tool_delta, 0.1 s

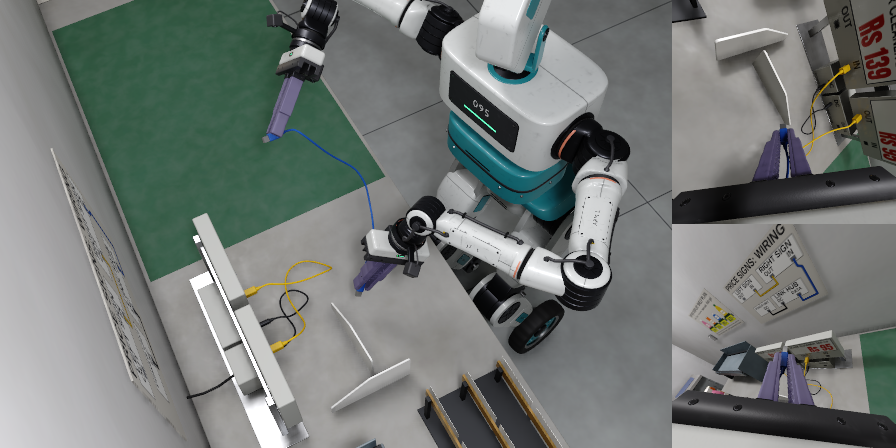R -207 1122 926, -36 40 -84, -47 70 53, 12. L -50 1395 721, -50 86 -8, -86 -50 -12, 14. Base. Camera 1522, -7 85 53, 100 8 0

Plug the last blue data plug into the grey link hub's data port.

R497537510506501510488 L496518498498506517486 B500500500
